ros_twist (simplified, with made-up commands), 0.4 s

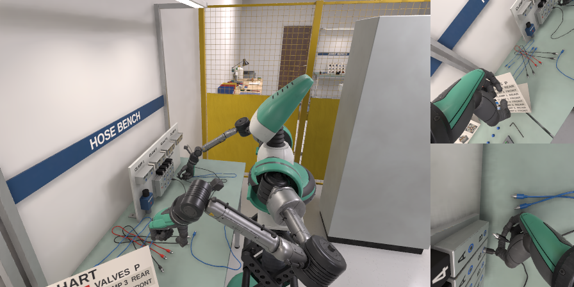R 585 -333 48, 59 67 -45, -5 -53 -85, 0, tips 19 38 106, 19 59 107, 6 46 62, -10 43 55, -22 42 50. L 290 482 380, 0 0 -100, -91 42 0, 10, tips 17 -29 107, 18 -65 108, 6 -44 74, -10 -40 66, -21 -39 60. Base. Camera 77 950 886, 18 -90 -40, -98 -20 -1

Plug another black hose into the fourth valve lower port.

right_twist: {linear: {x: 0.013, y: 0.000, z: 0.002}, angular: {x: 0.00, y: 0.00, z: 0.00}}
right_gripper: {position: 0.000}
right_thumb: {thumb_x: 0.000, thumb_y: 0.000, thumb_z: 0.000}
right_index: {index_x: 0.000, index_y: 0.000, index_z: 0.000}
right_middle: {middle_x: 0.000, middle_y: 0.000, middle_z: 0.000}
right_ring: {ring_x: 0.000, ring_y: 0.000, ring_z: 0.000}
right_little: {little_x: 0.000, little_y: 0.000, little_z: 0.000}
left_twist: {linear: {x: 0.000, y: 0.000, z: 0.000}, angular: {x: 0.00, y: 0.00, z: 0.00}}
left_gripper: {position: 0.010}
left_thumb: {thumb_x: 0.000, thumb_y: 0.000, thumb_z: 0.000}
left_index: {index_x: 0.000, index_y: 0.000, index_z: 0.000}
left_middle: {middle_x: 0.000, middle_y: 0.000, middle_z: 0.000}
left_ring: {ring_x: 0.000, ring_y: 0.000, ring_z: 0.000}
left_little: {little_x: 0.000, little_y: 0.000, little_z: 0.000}
cmd_vel: {linear: {x: 0.000, y: 0.000}, angular: {z: 0.000}}
